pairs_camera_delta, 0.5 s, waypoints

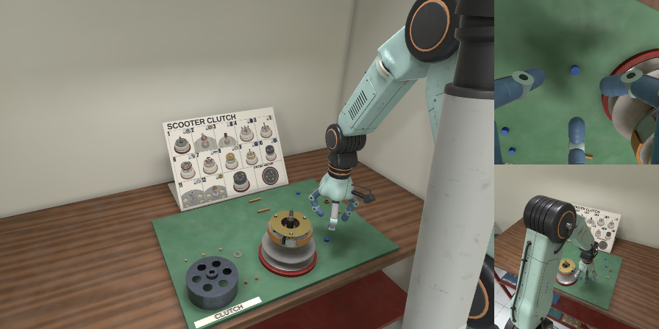R 235 156 898, -1 88 47, -96 12 -26, 55, tips 0 -43 144, 28 16 135, -28 16 134. Base. Camera 654, 1 -88 -48

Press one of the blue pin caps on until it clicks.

position x=-1 y=+29 z=+18 rotation rx=+0.4 ry=+0.1 rz=-0.2 grip=-26 thumb thumb_x=+0 thumb_y=+17 thumb_z=-12 index index_x=-9 index_y=-6 index_z=-3 middle middle_x=+9 middle_y=-5 middle_z=-2 | base forward=+0 left=+0 turn_left=+0.0
